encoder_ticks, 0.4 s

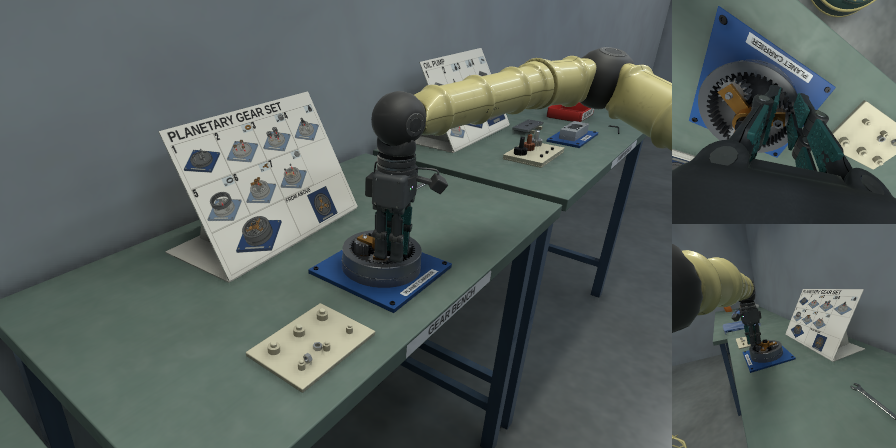R joints 106 38 81 108 102 87 -122, 694 -83 82, 0 0 -100, -18 98 0, 21. Torso joints 537. Base. Camera 292 634 530, 53 -72 -44, -81 -59 0
3249,2484,2965,3280,3206,3035,661,21,537,0,0,2048

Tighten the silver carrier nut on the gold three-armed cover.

3237,2488,2979,3274,3199,3046,480,21,537,0,0,2048
